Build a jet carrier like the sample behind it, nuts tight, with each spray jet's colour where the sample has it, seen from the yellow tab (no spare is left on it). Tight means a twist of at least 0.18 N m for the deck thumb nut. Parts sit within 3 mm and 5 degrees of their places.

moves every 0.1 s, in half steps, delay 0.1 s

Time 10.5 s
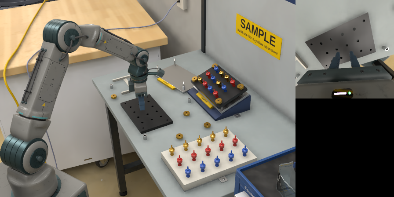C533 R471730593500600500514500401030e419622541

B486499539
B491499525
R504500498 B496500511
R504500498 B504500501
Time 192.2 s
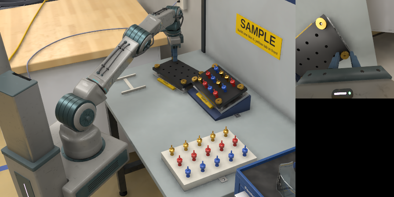C533 R513729690500600500476500597032e475662611

R500500500500476500500
R499500498500564500500
R499500498500612500500e496496502
R499500498500624500500
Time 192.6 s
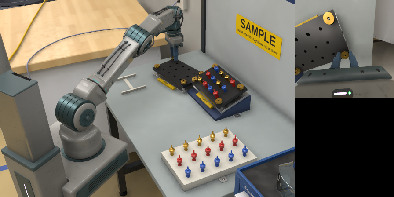C533 R513729690500600500476500597025e475662610

R499500498500624500500
R500500500498622501500
R500500500498622501500
R500500500499622498500
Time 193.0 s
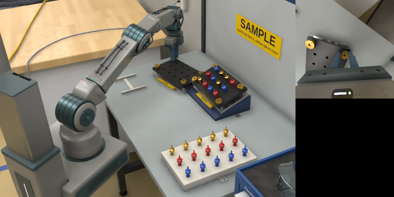C533 R513729690500600500560500580025e474661611

R500500500499622498500
R502500499500622500500
R502500499500622500500
R503500501500622500500
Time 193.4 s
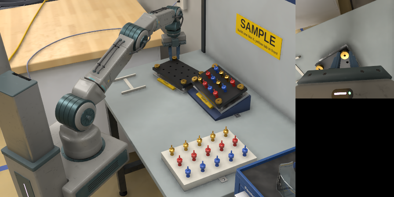C533 R513729689500600500600500505025e471660612

R503500501498622501500
R503500501497622499500
R503500501499622498500
R503500501501622497500
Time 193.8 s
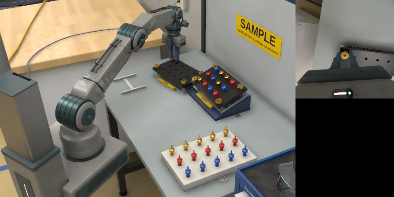C533 R513730689499600499568500427025e469661614

R504500500499622498500
R504500500499622498500
R504500498499622498500
R504500498499622498500
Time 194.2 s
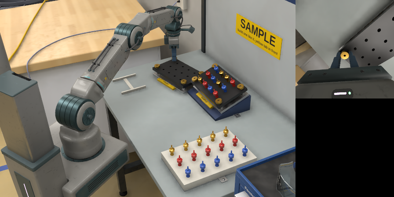C533 R513730690500600500487500401025e467660616

R504500498499622498500
R504500498497622499500
R504500498498622501500
R504500498500622500500
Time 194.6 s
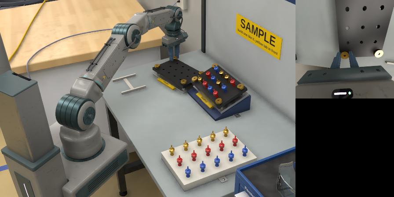C533 R513730690500600500415500447025e464660617

R504500498499622498500
R503500497497614499500
R503500497497574499500
R503500497500530500500
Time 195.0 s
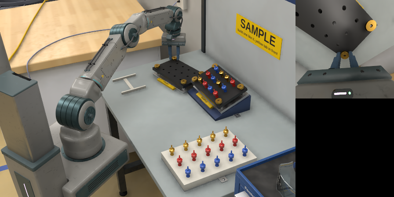C533 R513730690500600500403500526025e462661618

hold
hold
R503500497499450498510
R501500497499402498507
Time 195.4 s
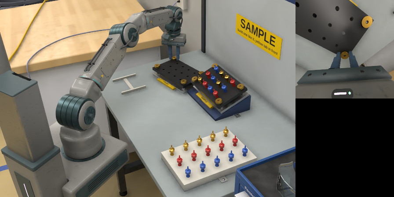C533 R513730690500600501404500529025e462661618

R503500497500378500500
R503500497500376500500
R503500497500376500500
R503500497500376500500
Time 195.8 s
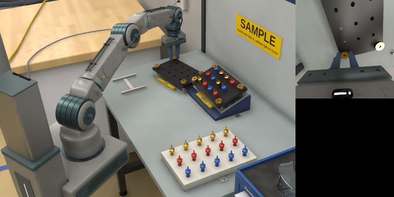C533 R513730690500600500415500448032e464660617

R500500500500376500500
R498498501500378500500
R498498501500378500500
R500500500500378500500
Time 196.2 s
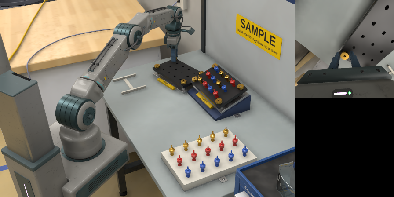C533 R514730689500600500487500401032e466660616

R500500500500378500500
R498500501501378502500
R500498500501378502500e517502489
R502500499500378500500
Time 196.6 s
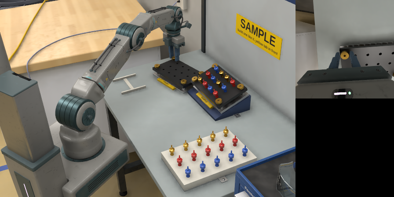C533 R513730690500600500568500427032e468660615

R502500499500378500500
R500500500500378500500
R500500500500380500500
R499500498500380500500
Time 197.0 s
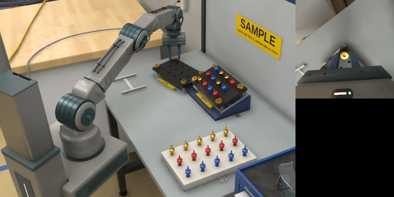C533 R513729690500600500600500505032e471661613

R499500498501378502500
R500500500501378502500
R502500499500378500500
R500500500500378500500
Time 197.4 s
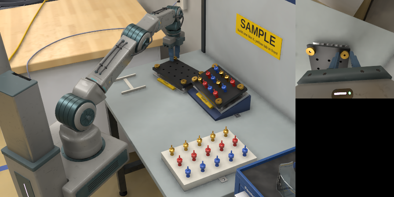C533 R513730690500600500560500580032e473661612

R498498501500378500500
R500500500503378501500
R500500500501378502500
R502498499500394500468
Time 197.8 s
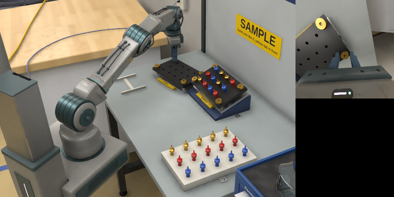C533 R513729690500600500477500597032e475662611

R500500500500476500500
R499500498500564500500
R499500498500612500500
R499500498500624500500
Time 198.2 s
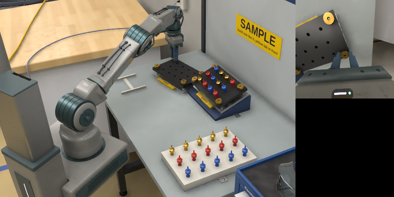C533 R513729690500600500476500597025e475662611

R499500498499626498500
R499500498499624498500
R500500500500622500500e495500504
R500500500500622500500
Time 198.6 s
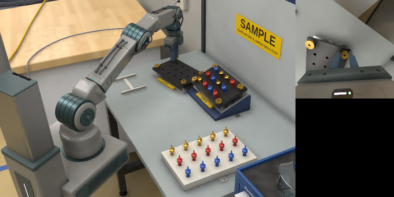C533 R513729690500600500560500580025e473661611

R500500500500622500500
R500500500498622501500
R500500500498622501500
R500500500500622500500
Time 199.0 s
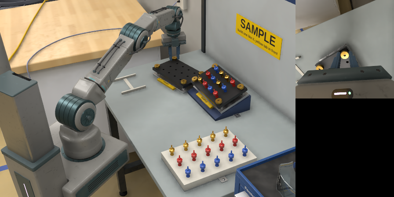C533 R513729689500600500600500504025e471660612

R502500499500622500500
R502500499500622500500
R502500499499622498500
R502500499499622498500
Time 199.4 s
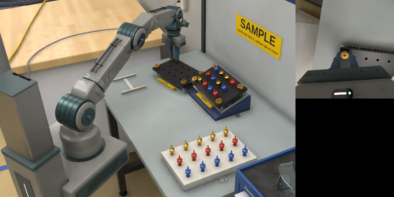C533 R513729689500600500567500426025e469660614

R502500499497622499500
R502500499498622501500
R502500499500622500500
R502500499499622498500
